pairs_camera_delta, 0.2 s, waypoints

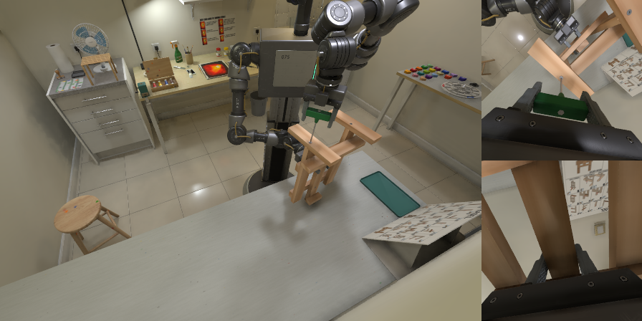R 359 34 956, 50 61 -61, 86 -38 33, 48. L 249 -132 711, 2 70 71, 88 33 -34, 75. Base. Camera 975, -2 -69 -73

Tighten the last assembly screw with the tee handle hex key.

R: position x=-1 y=+3 z=+4 rotation rx=+0.5 ry=-0.3 rz=+0.3 grip=-10 | L: position x=+0 y=+3 z=+1 rotation rx=+0.1 ry=+4.1 rz=+4.4 grip=-10 | base forward=+0 left=+0 turn_left=+0.0
